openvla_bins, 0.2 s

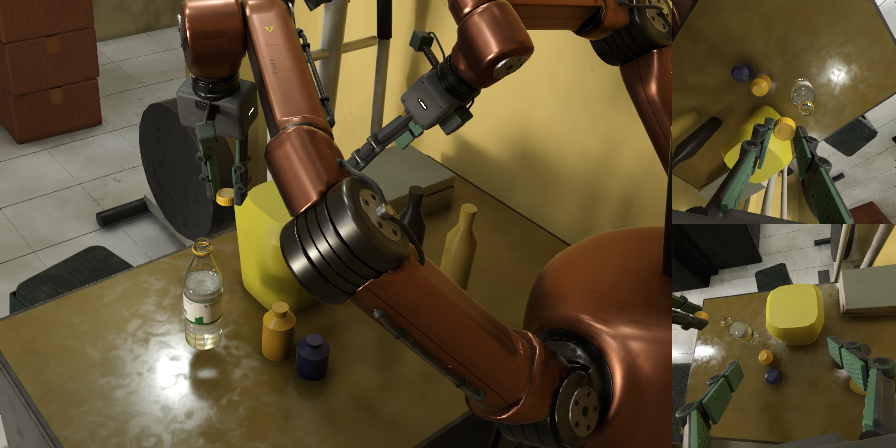R 64 -107 1197, -53 46 71, 61 -38 70, 116. L -162 -55 1175, -2 70 71, -95 -24 20, 30. Camera 989, 9 -81 -58

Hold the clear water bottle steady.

106 143 123 139 116 135 210 119 126 131 129 117 121 46
